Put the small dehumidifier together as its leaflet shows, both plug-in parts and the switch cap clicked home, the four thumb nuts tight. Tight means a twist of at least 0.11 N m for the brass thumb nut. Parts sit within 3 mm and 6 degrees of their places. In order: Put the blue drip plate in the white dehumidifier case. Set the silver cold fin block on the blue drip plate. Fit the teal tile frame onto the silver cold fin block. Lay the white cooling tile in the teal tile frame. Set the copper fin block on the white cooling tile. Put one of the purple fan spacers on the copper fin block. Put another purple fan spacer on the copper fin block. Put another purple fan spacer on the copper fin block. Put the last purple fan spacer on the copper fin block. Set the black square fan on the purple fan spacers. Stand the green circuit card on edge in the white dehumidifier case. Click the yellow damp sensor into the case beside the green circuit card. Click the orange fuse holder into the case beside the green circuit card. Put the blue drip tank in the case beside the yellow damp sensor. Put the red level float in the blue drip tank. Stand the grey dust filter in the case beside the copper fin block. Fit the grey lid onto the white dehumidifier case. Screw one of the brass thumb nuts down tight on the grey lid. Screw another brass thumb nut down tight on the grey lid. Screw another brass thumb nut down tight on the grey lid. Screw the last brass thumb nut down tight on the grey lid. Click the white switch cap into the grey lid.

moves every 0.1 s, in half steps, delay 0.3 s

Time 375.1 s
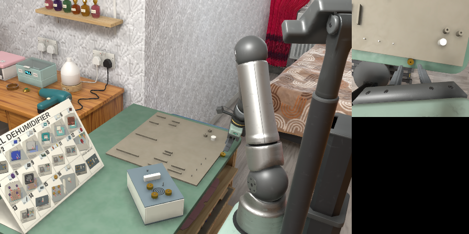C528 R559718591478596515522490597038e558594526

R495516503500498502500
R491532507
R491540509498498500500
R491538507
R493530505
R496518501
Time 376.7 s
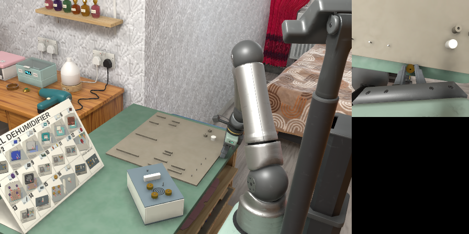C528 R556729593477596514521490597022e557600535

hold
hold
R500500502
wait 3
R502480500
R502456498500498500500
R500434498502494500500
R498428498502488498500
R497442495503480496500
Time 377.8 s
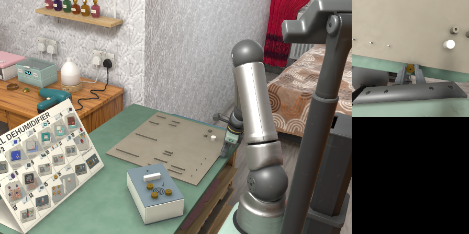C528 R557726593477596514521490597022e557599534

R493464493503478494500
R495482495503486496500
hold
hold
hold
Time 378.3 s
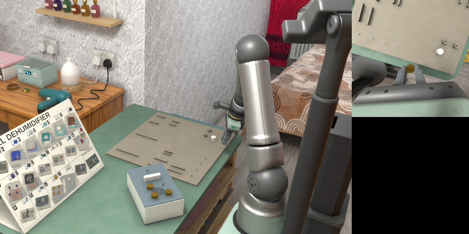C528 R556711592478596514506487599022e558592522

R488488486503484496500
R476478468507464493500
R463472450510448489500
R453472436510436487500
R448476427510430487500
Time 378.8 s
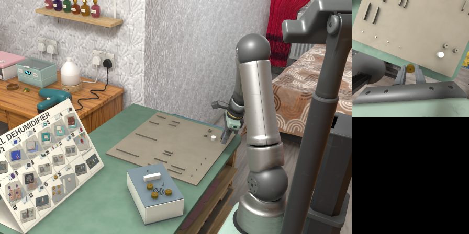C528 R554709589478597513496486599022e558590520

R446484427508430487500
R446488427508428487500
R446490427508428489500
R448490427508430489500
R446490427506428489500
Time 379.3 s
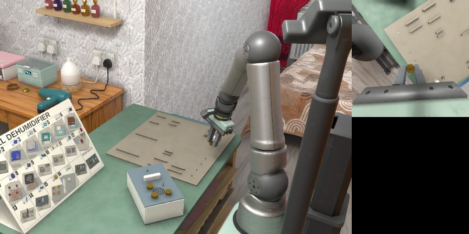C528 R540703571483598510437481575022e560584504

R446488427505428491500
R448490427503428490500
R449492425503428490500
R446492427503428490500
R446488427501430492500
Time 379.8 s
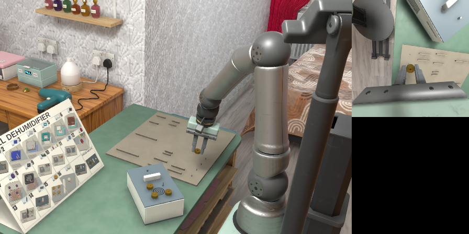C528 R526700551487599506402487515022e564580492

R445488425501430492500
R446488427501428492500
R451490434499432494500
R468494457499456496500
R485498480498480498500
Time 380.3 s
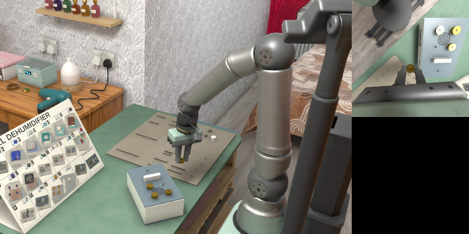C528 R511698530494600503415496448022e565580485

R492500489498490500500
R493502491500492500500
R493502491500492500500e501502508
R493500493498492500500e502502512
R493498493498490500500e504500513
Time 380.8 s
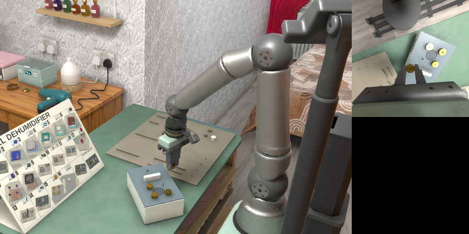C528 R504696522497600500435498424022e563580484

R492498489500488500500e504500513
R492500489500490500500e502502510
R493502491500492500500e500502510
R493500491500490498500e500502510
R493498491500490498500e500502510
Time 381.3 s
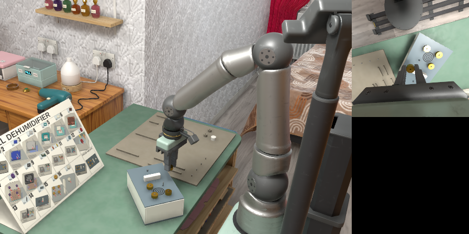C528 R503697519497600500442498419022e564580487

R493500491498492500500e501502508
R494500489498490500500e500500510
R489504482500484500500e499502518
R487508480500480498500
R490508486498482498500
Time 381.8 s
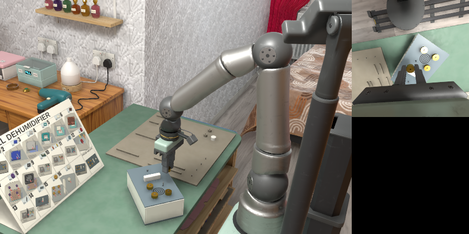C528 R501697517498600499449498414022e564580489

R495508493498490500500
R500504498500496500500
hold
R500500500
hold
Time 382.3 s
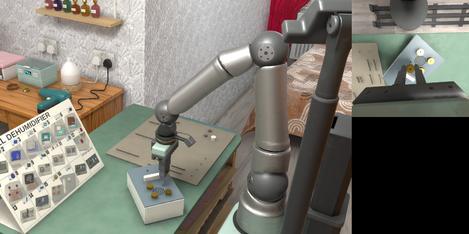C528 R498698514499600498461498408022e563581495

hold
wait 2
R498516498
R498530498
R498530500
R498520500
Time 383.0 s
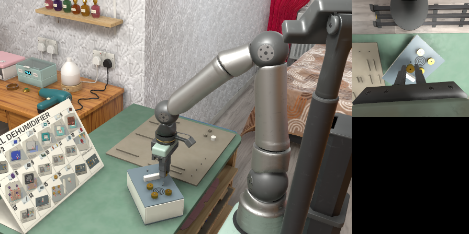C528 R498698514499600498461498408022e563581495

R498514500
R500512500
R500512500
R500512500
R500514500
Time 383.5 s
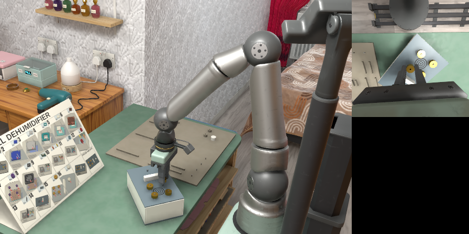C528 R498705513499600498461498408022e560583502

R500516498
hold
R500504498500508500500
R500504498500546500500
R500504498498586500500
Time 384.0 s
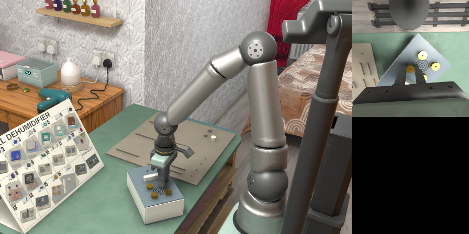C528 R498709513500600499461499408022e558584505

R500504500498604500500
R498502500500608500500
R500502500500608500500
R500502502500608500500
R502502502500608500500
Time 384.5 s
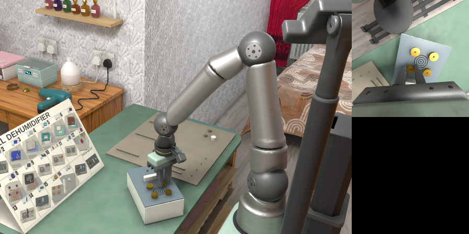C528 R498709513499600499419498441021e557584502

R502502502500608500500
R502502502500608500500
R504502503500608498500
R504502503500608498500
R504502503500608500500
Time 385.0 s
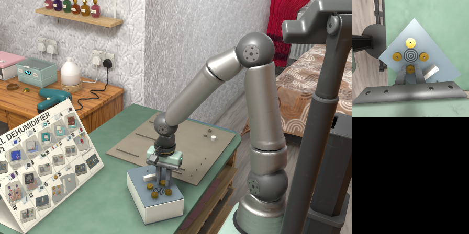C528 R497709513498600500408498539021e555583497

R504502501500608500500
R504502501500608498500
R504502501498610498500
R504502499498610500500
R504502499498608500500
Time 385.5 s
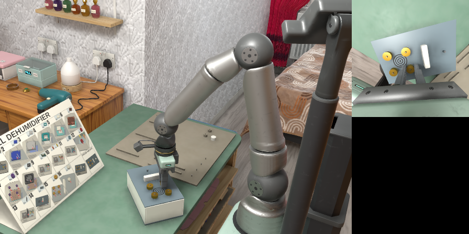C528 R496709513499600502486498599021e553583494

R504502499498608500500
R505502497498608498500
R505502497498608500500
R503502496498608500500
R503502496498608500500
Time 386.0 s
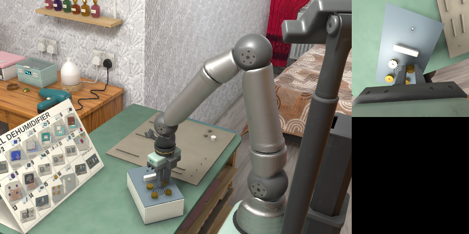C528 R496709514500600502578499563021e552582491

R503502496498608500500
R501502496498608500500
R501502496498608500500
R501502496498608500500
R499502496498608500500
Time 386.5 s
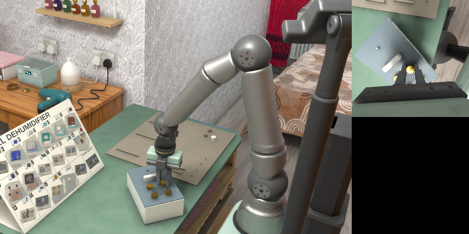C528 R497709515501600500594499466021e551582489

R498502498498608500500
R498502498500608500500e498500500
R498502498500604500500
R498502500500574502500
R500502500500540502500e492502485
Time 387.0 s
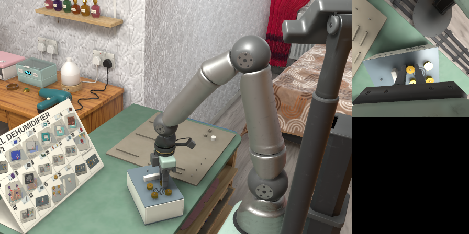C528 R498709514501600499519499402021e550582487

R500502500500528500500e484502471
R500502500500526500500e479504464
R500502500500524500500e478506460
R500502500500524500500e478506460
R500502500500526500500e478508460
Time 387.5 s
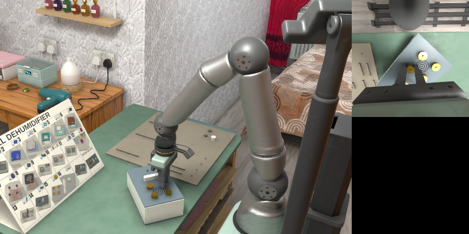C528 R498709513499600499459498409021e548583484

R500502500500524500500e478510460
R500502500500520500500e479510464
R500502502500512500500
hold
hold
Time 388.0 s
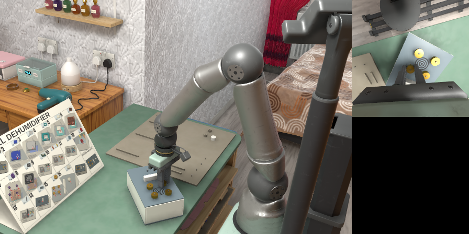C528 R498709513499600498439498421021e543584473

R500502502500500500515
R500502502500500500508
hold
hold
R498500498500488500500e499502494
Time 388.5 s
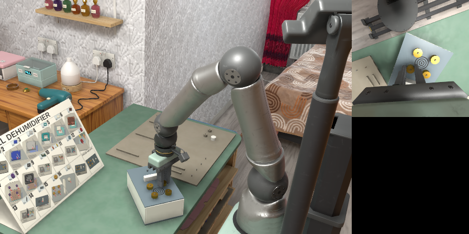C528 R498709513499600499435498424031e541585471

R498500498500446500500e500500498
R500500500500410500500
R502500502500398500500
R500500500500394500500
R500500498500394500500
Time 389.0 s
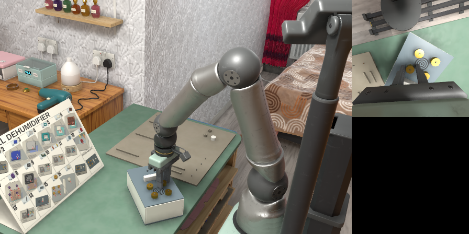C528 R498709513499600498450498413029e541585471

R500500500500394500500
R500500500500394500500
R500500500500394500500
R500498500500394500500
R500498500500394500500
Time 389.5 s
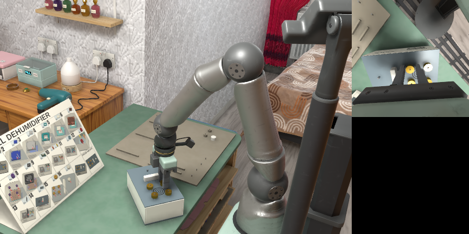C528 R498709514501600499547498412029e544584477

R500500500500394500500
R500502500500394500500
R500500500500396500500
R500500500500396500500
R500500500500394500500
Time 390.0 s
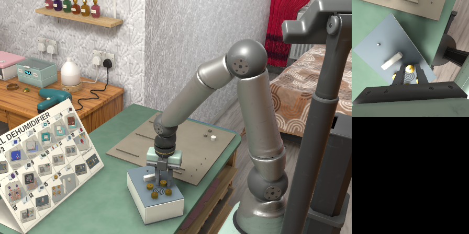C528 R497709514501600500600499494029e547583481

R500500500500394500500
R500500500500394500500
R500500500500394500500
R500500500500394500500
R500500500500394500500
